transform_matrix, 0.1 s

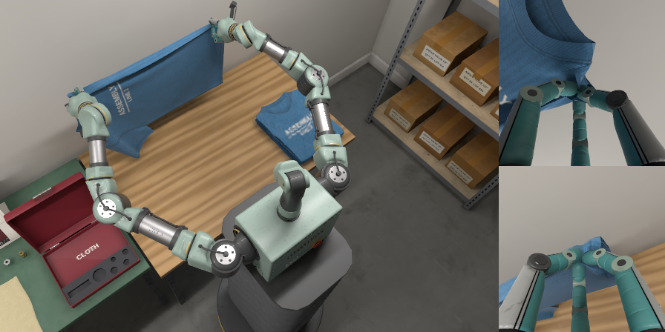R 811 -293 1296, 88 1 -47, -40 -51 -76, 2, tips 0 -8 145, 4 7 144, -12 2 140. L 805 299 1297, 88 1 -47, -1 100 1, 4, tips 0 -1 144, 11 -9 142, -11 -11 145. Base. Camera -277 410 2445, 38 -32 -87, -61 -79 2
right matrix: 0.246 -0.404 0.881 0.811 -0.863 -0.505 0.009 -0.293 0.442 -0.763 -0.473 1.296; gripper: 0.002; thumb: 0.000 -0.008 0.145; index: 0.004 0.007 0.144; middle: -0.012 0.002 0.140
left matrix: -0.469 -0.009 0.883 0.805 0.002 1.000 0.011 0.299 -0.883 0.007 -0.469 1.297; gripper: 0.004; thumb: 0.000 -0.001 0.144; index: 0.011 -0.009 0.142; middle: -0.011 -0.011 0.145
base: 0.000 0.000 0.000

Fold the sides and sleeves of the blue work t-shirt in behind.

right matrix: 0.288 -0.477 0.830 0.771 -0.865 -0.503 0.011 -0.293 0.412 -0.721 -0.557 1.265; gripper: 0.022; thumb: 0.000 0.018 0.127; index: -0.022 -0.013 0.117; middle: 0.011 -0.006 0.126
left matrix: -0.548 -0.008 0.837 0.765 0.002 1.000 0.011 0.299 -0.837 0.008 -0.547 1.267; gripper: 0.022; thumb: 0.000 -0.023 0.127; index: -0.011 0.007 0.125; middle: 0.019 0.011 0.120
